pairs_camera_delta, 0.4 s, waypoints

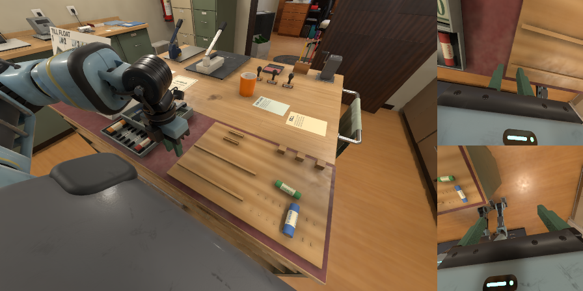R 350 140 70, 0 66 75, 85 39 -35, 110. L -132 12 434, 0 66 75, 85 39 -34, 28. Base. Head 32 49. Camera 402, 0 -66 -75

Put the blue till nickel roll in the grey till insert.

R: position x=+0 y=+0 z=+0 | L: position x=+55 y=+25 z=-22 rotation rx=-0.4 ry=+0.2 rz=-0.2 | base forward=+0 left=+0 turn_left=+0.0 | head pan=-0.1 tilt=+0.0
